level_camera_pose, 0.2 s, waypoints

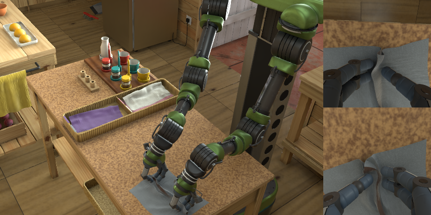R 12 1158 1027, 3 100 2, 86 -4 51, 12, tips 0 -15 144, 12 14 146, -12 14 146. L 119 1160 892, 0 100 0, -85 0 -53, 12, tips 0 15 145, 12 -14 146, -12 -14 146. Base. Camera 1183, 2 61 79, 100 -3 0
R503789507503600502586496551012t500500500i500500500m500500500 L530790473500600500415500447012t500500500i500500500m500500500 B500500500

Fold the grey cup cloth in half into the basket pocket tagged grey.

R501789505504600504585495553034t500489501i500511500m500511500 L532790474497600498416496446034t500511501i500489501m500489500
